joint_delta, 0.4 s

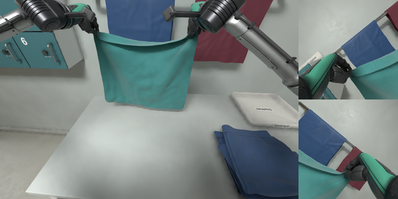R joints 84 28 -53 97 16 -74 52, 669 -89 439, 67 -1 -74, 74 -1 67, 0, tips 14 42 125, 21 52 126, 3 51 126, -13 47 122, -27 49 109. L joints 101 62 -76 99 41 -47 52, 671 274 438, 67 -1 -74, -74 1 -67, 0, tips 16 -46 122, 20 -58 126, 4 -51 124, -12 -48 122, -28 -50 110. Torso joints 265. Base. Head 6 31. Camera 135 9 532, 79 8 -61, 10 -100 -1

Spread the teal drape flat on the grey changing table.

R506482498448497533489501t504532484i498480491m502490495r500501500l500501500 L499466499445505510482500t503479490i500519492m501506497r500500500l500500500 B500500500
